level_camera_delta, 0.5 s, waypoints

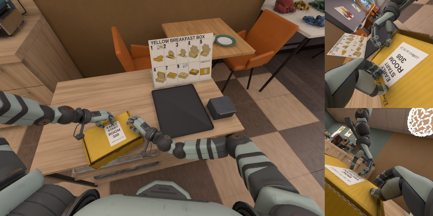R -160 593 308, -70 62 34, -39 -74 55, 15, tips 13 27 104, 18 54 105, 4 55 105, -10 54 102. L -275 597 315, 2 100 2, -81 3 -59, 29, tips 7 -17 104, 18 -59 105, 4 -59 105, -11 -59 102. Base. Head 4 55. Camera 1430, 0 82 57, 100 0 0

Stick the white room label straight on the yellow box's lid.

R499502500500500500506t499494501i500500500m500500500r500500500 L530504461500506500502t506502501i500500500m500501500r500500500 B500500500 E500500
